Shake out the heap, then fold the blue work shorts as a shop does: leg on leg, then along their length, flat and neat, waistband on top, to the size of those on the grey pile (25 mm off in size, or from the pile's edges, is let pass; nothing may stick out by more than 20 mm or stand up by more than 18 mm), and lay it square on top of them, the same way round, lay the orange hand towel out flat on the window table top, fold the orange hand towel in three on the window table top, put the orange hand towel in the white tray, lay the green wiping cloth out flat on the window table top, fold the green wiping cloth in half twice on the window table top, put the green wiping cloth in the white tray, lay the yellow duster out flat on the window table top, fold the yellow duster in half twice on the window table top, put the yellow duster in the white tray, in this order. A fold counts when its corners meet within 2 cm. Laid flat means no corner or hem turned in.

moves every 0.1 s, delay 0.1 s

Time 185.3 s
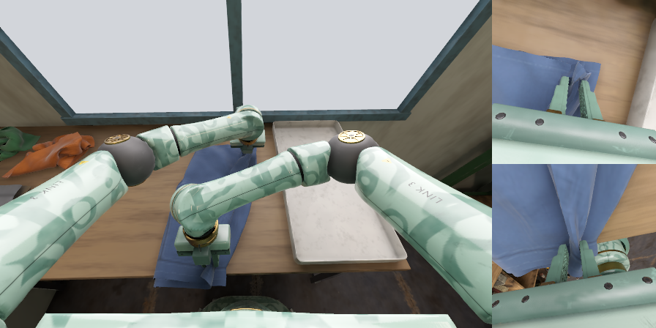C551 R480628272501597475600500505016e549561304 L503628370497591541600502504018e448563303 E500552

R504500501498500500500 L504501499
R504500501498500500504 L504500500501500500508
R507500500497500500500 L506500499502500500500
R509500500497500500500 L509500498502500500500
R513500501497500500500e515505500 L513500498503500500500
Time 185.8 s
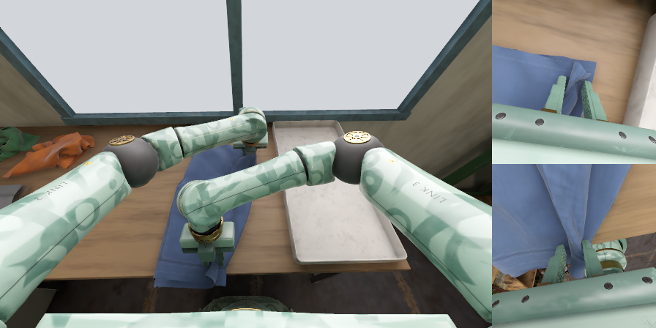C551 R483628272501596471600501505026e552561304 L505628370497590543600501504026e450564303 E500552

R516499502496500500500 L515501498504500500500
R517499502496500500500 L517501498504500500500
R517499502497500500500 L516500498504500500500
R517497505498500500500 L514495497503500500500
R517493508 L511489497502500500500e505493502
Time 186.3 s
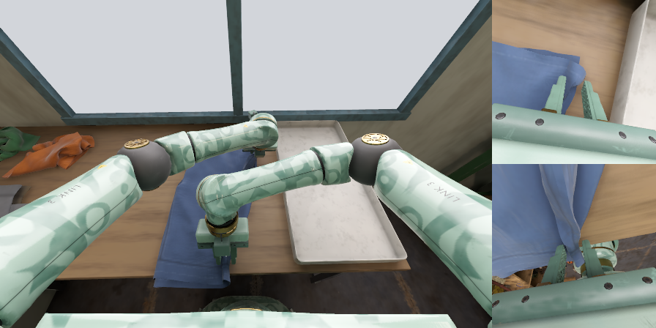C551 R491628274500594465600501504026e561563304 L513629369497588548600501504026e456565302 E500552

R516487513 L507479496
R515482517502500499500 L502473494
R517480519504498500500 L494473492
R521480519505495501500 L485476491498500500500
R527482518505492501500 L473479492496500500500
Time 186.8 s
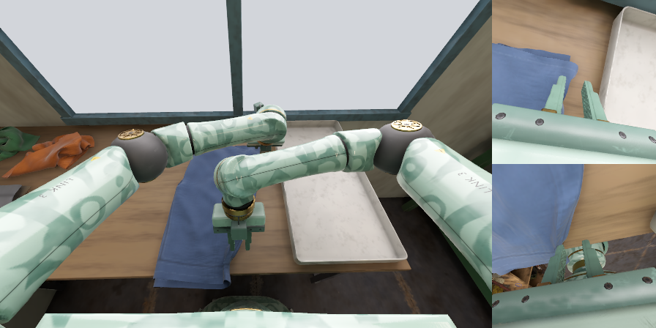C551 R500621281500594467600502506026e570556306 L516619366497587550600501504026e454560304 E500552

R532483517505490502500 L464482492494500500500
R532485515505489502500e532490494 L458484491494500500500e458489503
R531485514506489502500 L457486490494500500500
R531486514506489502500 L458486489493500500500
R531486514505488502500 L459484490493499500500
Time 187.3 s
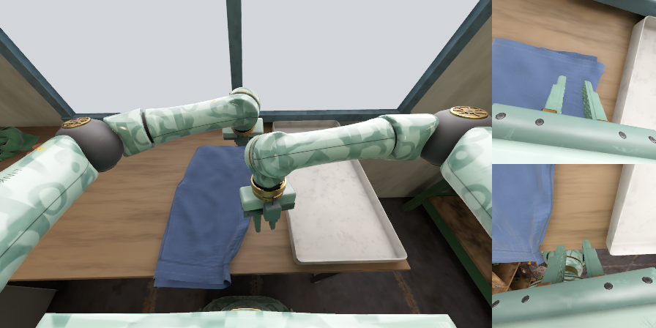C551 R516612290501597477597505523026e587549305 L497609361498591542600501504026e433555305 E500552

R531485514505488502500 L460483490493499500500
R532483514505489502500 L460485489494500500500
R534483514506489502500 L459485488494500500500
R534483514506489502500 L459485488494500501500
R529485512504491501500 L464486490494500501500
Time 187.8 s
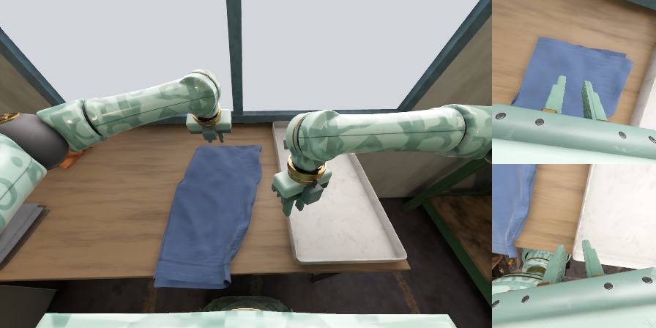C551 R533604298500599487590506544026e604543298 L476601355498595532600501504026e414550302 E500552

R522489508503493501500 L472488493495500500500
R512494504 L484493496
R504498501501498500500 L494498498
hold
hold
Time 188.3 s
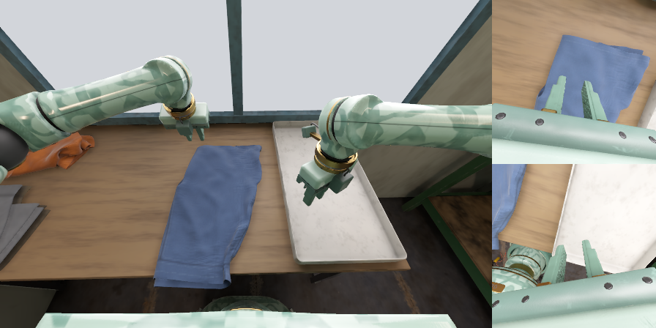C551 R543599302499600492584505554026e613540291 L464596352498596527600501504026e404547298 E500552

hold
B495504501
B487511502
L498499498500500500500 B479518503
L497498497 B471524504
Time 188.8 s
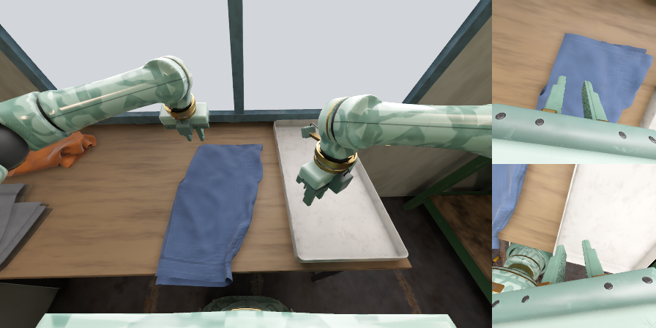C551 R543599302499600492584506554026e612540291 L464597352498597526600501504026e404547297 E500552

R499499499 B465528504
B462531505
B461532505
B462531505
B466528505
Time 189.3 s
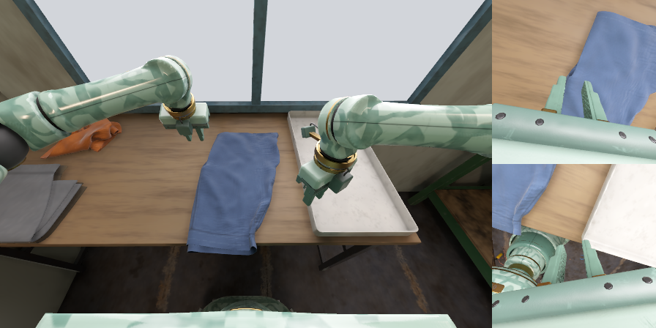C551 R543599302499600492584505554026e613540292 L464597352498597526600501504026e404547298 E500552

B472523504
B479517503
B488510501
hold
hold
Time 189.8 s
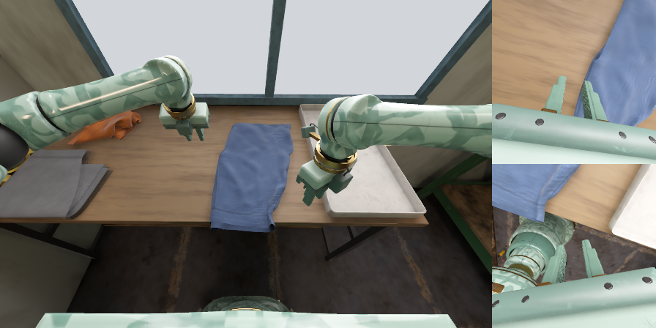C551 R543599303499600492584505554026e614540292 L464596352498596526600501504026e405547298 E500552

hold
L500499499
hold
hold
hold
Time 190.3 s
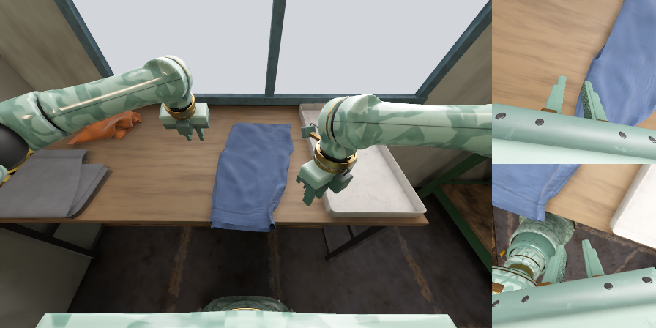C551 R543599302499600492584505554026e613540292 L464597352498597526600501504026e405547298 E500552

R500497499 L500497499
R500492499e499486499 L500491499e500490498
R500485499e499475497 L500484499e501481497
R500478499501500500500e498469496 L500477499501500500500e502475496
R500474498e498467495 L500473499e502473496
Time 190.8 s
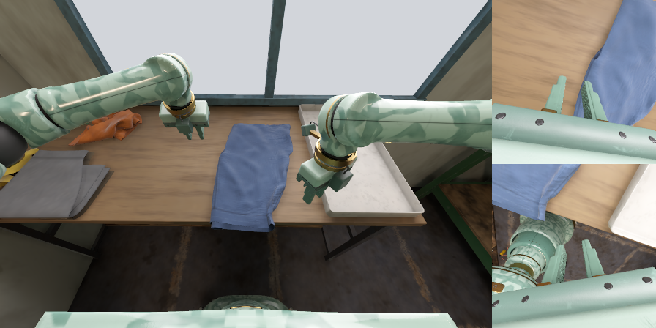C551 R543598303499600492584505554026e613537292 L464596353498596526600501504026e405545298 E500552

R500475500e498469495 L500475499e502475496
R500479500e498474496 L500479499e502478496
R500482500e498478496 L500483500e502481496
R500482499e498479496 L500483500e503481496
R500480499e498476496 L500480499e503479496
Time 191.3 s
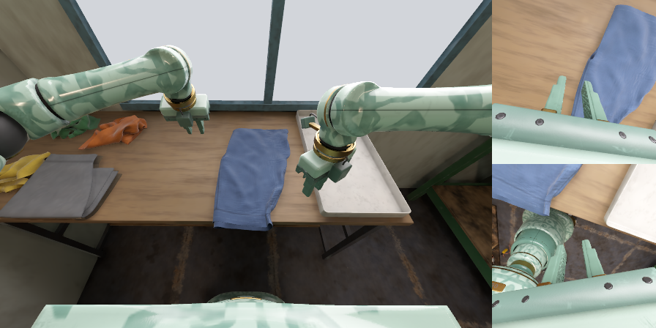C551 R543597307499600493584505554026e612532294 L464594357498596527600501504026e406543300 E500552

R500479499e498475496 L500479499e503478496
R500479500e498475496 L500479499e503478496
R500479500e498475496 L500479500e503478496
R500479500e498474496 L500479500e503478496
R500480499e498475497 L500481499e503479497
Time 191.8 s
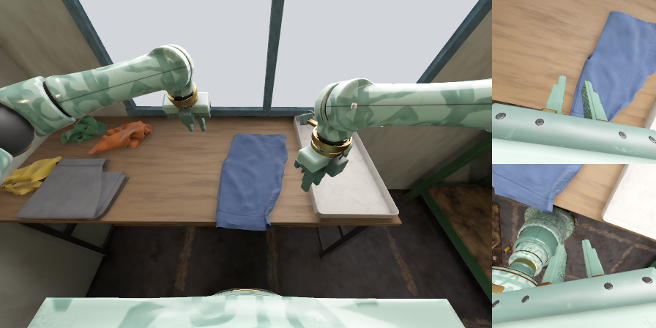C551 R543597311499600493584505554026e611531295 L464595361498596527600501504026e407543302 E500552

R500485499e498479498 L500486500e503483497
R500492500 L500493500499500500500
R500498501499500500500
L500500500500500500500
hold
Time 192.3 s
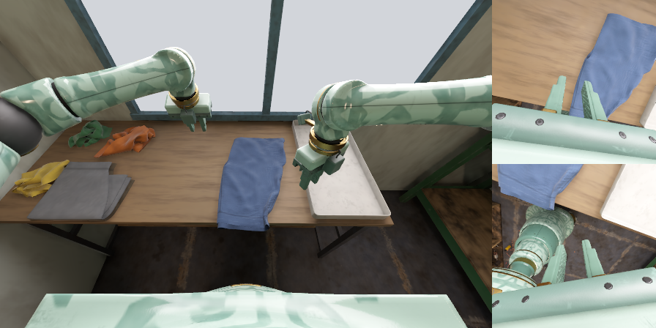C551 R543599313499600492584505554026e610531297 L464597363498597526600501504026e409544303 E500552

hold
R500499498501500500504 L500499498500501500504
R499502499502498500500 L500501495500503501500
R497504499504495499500 L500504491501506503500
R496507498506492499500 L499507485502511505500
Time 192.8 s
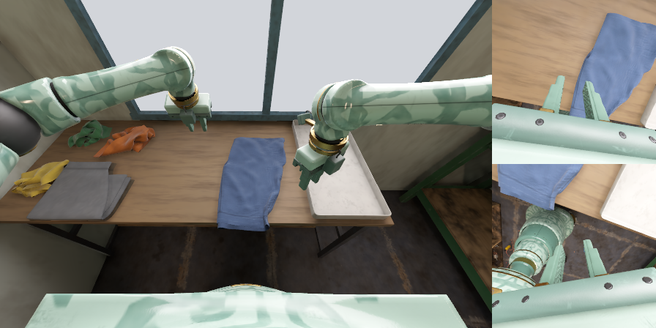C551 R543599313499600493583504555030e610531296 L464597362498597526600502502030e408544303 E500552

R495508496507491499500 L499509481502514506500
R494509495508490498500 L499510479502516507500
R494509495509489498505 L500510478502516507505
R494510496509489498500 L499510478502516507500
R494510496508490499503 L499509478502516507505
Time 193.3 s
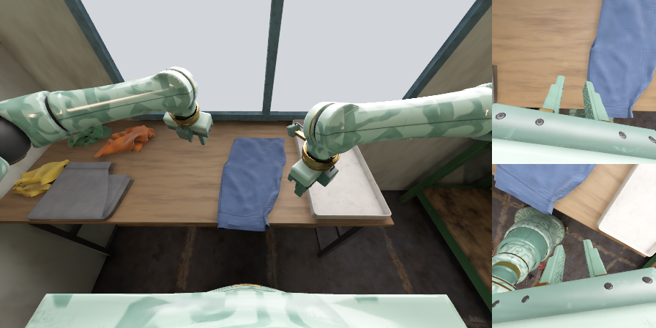C551 R540604312502600507573494568035e608533298 L464602353494595531596513477033e404546300 E500552

R494510496508490499500 L499509478502515507500
R494510496508489498503 L500509478502515506500
R493510496509489498500 L500510478502516506500
R493510497509490498503 L499510478502516507505
R494510496508490498500 L499509478502515507500
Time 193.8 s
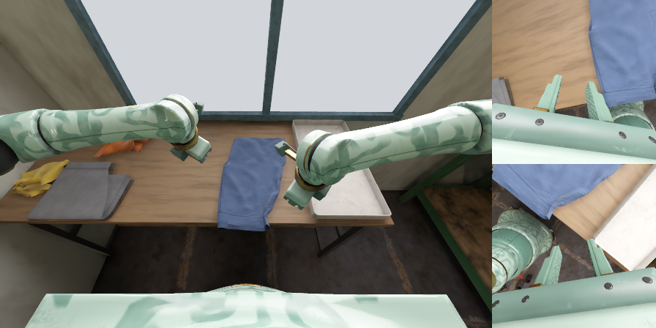C551 R537610310502597522558480579041e605538300 L464607341493593537583526451038e399549297 E500552

R494509496508489499500 L500509478502515507503
R494508496509489499500 L500509478502516507500
R494508496509490498505 L500510479502516507503
R494509496508490498500 L501511479502515507500
R494511496508489498503 L501512479503515507500
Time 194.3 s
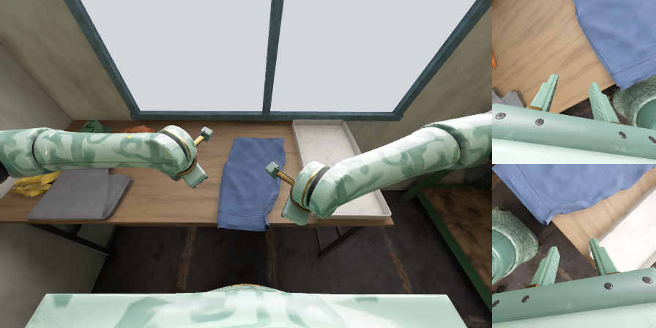C551 R534615308499593538541466585049e601544302 L464612330493590543562538431049e397553294 E500552

R493516497510490498500 L503516480505514506500
R491520497511491498500 L506523480507513505505
R489525497512492498500e481526501 L509527482510512504500
R487528497513493498505 L511529484512511504500
R486528496513493498500 L514530484513511503500
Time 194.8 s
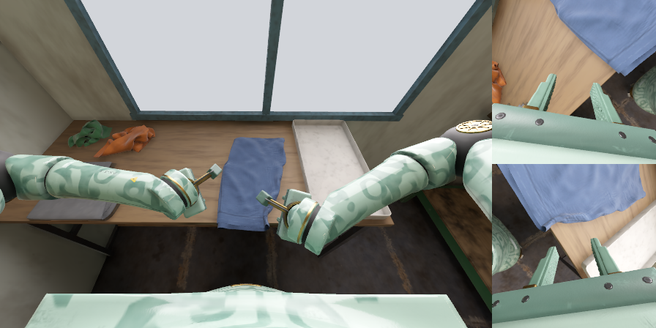C551 R529625307495584554524449583052e595555303 L466623320495584554538552423054e398562291 E500552

R486527495513493498500 L514531483513511503504
R486527495514493498500e484537488 L514531483513511503500
R487527495514492498505e487538484 L514530483513511503503
R487528495513492498500e490537481 L514530484513511503500e519524495
R488530495513493498500e491537478 L514530485513511503500
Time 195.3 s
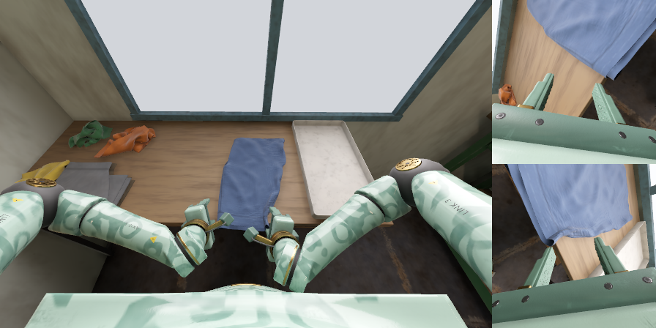C551 R522641305489569572512429570062e585575298 L473640311503568573519571432061e405578287 E500552

R488529495513493498500e491534475 L515529485513511503500
R489527495513493497503e492530475 L515527484513511503504e519524487
R491521496510494498500e494523479 L511522487510509503500e511522484
R494516497507495499500e497516485 L506517491507507502500e504516485
R498509499504497499500 L503509496
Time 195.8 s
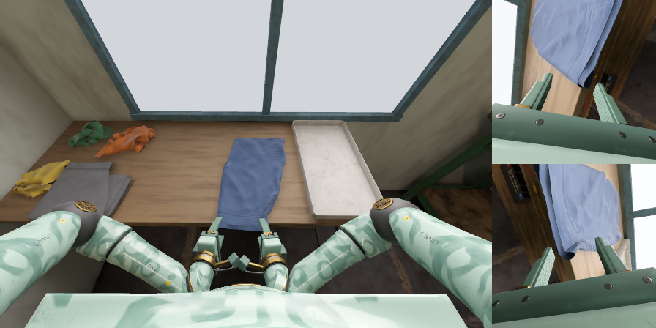C551 R516655303482552584501415552065e580592286 L481655304515551585503586449065e415590282 E500552

L501502498501501500500
L500500499
R500500500
R499501501 L500501501
R495506503 L500505504
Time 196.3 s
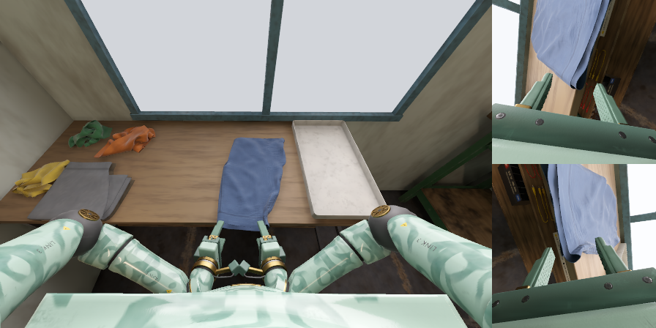C551 R515657303480549585499413549065e580593284 L482657303517548586501587451065e416592280 E500552

R490511506 L500511508
R486515508e486507496 L501515510e505503498
R486515509 L501516510
R492510511e493503498 L500510512e502502499
R498503515 L499503514
